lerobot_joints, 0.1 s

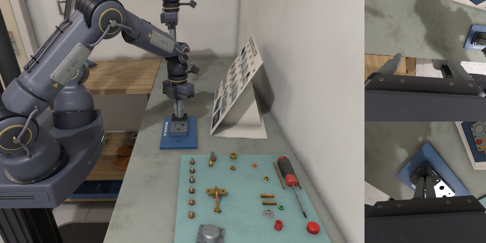R joints -40 61 3 73 -20 62 3, 450 138 902, 0 -1 -100, 78 -63 0, 4. L joints 12 11 -5 80 -18 83 -16, 424 416 1101, 0 0 -100, 0 -100 0, 110. Torso joints 505. Base. Camera 498 -761 1350, -4 88 -47, 100 2 -4
{"right_j1.pos": -39.6, "right_j2.pos": 60.6, "right_j3.pos": 3.1, "right_j4.pos": 73.5, "right_j5.pos": -20.3, "right_j6.pos": 61.6, "right_j7.pos": 2.7, "right_grip.pos": 3, "left_j1.pos": 12.1, "left_j2.pos": 11.2, "left_j3.pos": -5.5, "left_j4.pos": 79.8, "left_j5.pos": -18.2, "left_j6.pos": 83.2, "left_j7.pos": -16.2, "left_grip.pos": 100, "t1.pos": 505.0, "forward.pos": 0.0, "left.pos": 0.0, "turn_left.pos": 0.0}

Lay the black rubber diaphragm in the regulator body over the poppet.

{"right_j1.pos": -39.5, "right_j2.pos": 61.1, "right_j3.pos": 3.0, "right_j4.pos": 73.5, "right_j5.pos": -20.4, "right_j6.pos": 61.0, "right_j7.pos": 2.7, "right_grip.pos": 0, "left_j1.pos": 12.1, "left_j2.pos": 11.2, "left_j3.pos": -5.5, "left_j4.pos": 79.8, "left_j5.pos": -18.2, "left_j6.pos": 83.2, "left_j7.pos": -16.2, "left_grip.pos": 100, "t1.pos": 505.0, "forward.pos": 0.1, "left.pos": 0.3, "turn_left.pos": 0.0}
